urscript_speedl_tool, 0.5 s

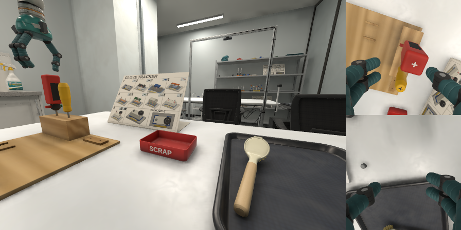R 419 6 26, 7 99 14, -57 16 -81, 65, tips 0 -41 146, 12 41 147, -12 41 147. L -464 -84 475, 1 100 0, 18 0 98, 65, tips 0 42 146, 12 -41 147, -12 -41 147. Base. Head 34 12. Camera 932, 0 20 98, 100 0 0

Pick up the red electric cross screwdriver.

speedl(in_tool([0.000, 0.000, 0.000, 0.00, 0.00, 0.00]), a=5) # right
rq_move(123) # right
set_thumb([0.000, 0.000, 0.000]) # right
set_index([0.000, 0.000, 0.000]) # right
set_middle([0.000, 0.000, 0.000]) # right
speedl(in_tool([0.000, 0.029, 0.003, 0.00, 0.00, 0.45]), a=5) # left
rq_move(126) # left
set_thumb([0.000, -0.003, 0.000]) # left
set_index([0.000, 0.004, 0.000]) # left
set_middle([0.000, 0.002, 0.000]) # left
set_base([0.000, 0.000, 0.000])
set_head([0.00, 0.00])
